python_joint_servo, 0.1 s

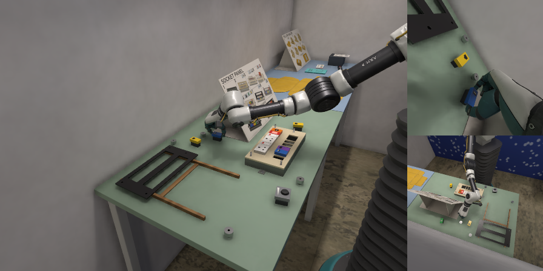R joints 32 34 44 -10 -61 38, 443 -670 36, -30 -20 -93, 57 -82 0, 27, tips 15 17 124, 15 75 126, 6 43 74, -10 40 66, -21 39 60. Torso joints 372. Base. Camera 912 252 599, -35 -80 -48, -91 42 -4
arm.servo_j([0.553, 0.598, 0.767, -0.180, -1.068, 0.661])
arm.gripper.move(0.027)
arm.move_thumb(0.015, 0.017, 0.124)
arm.move_index(0.015, 0.075, 0.126)
arm.move_middle(0.006, 0.043, 0.074)
arm.move_ring(-0.010, 0.040, 0.066)
arm.move_little(-0.021, 0.039, 0.060)
torso.move(0.372)
base.move(0.000, 0.000, 0.000)

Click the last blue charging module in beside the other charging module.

arm.gripper.move(0.010)
arm.move_thumb(0.016, 0.039, 0.119)
arm.move_index(0.017, 0.054, 0.121)
arm.move_middle(0.006, 0.043, 0.071)
arm.move_ring(-0.010, 0.040, 0.063)
arm.move_little(-0.021, 0.039, 0.057)
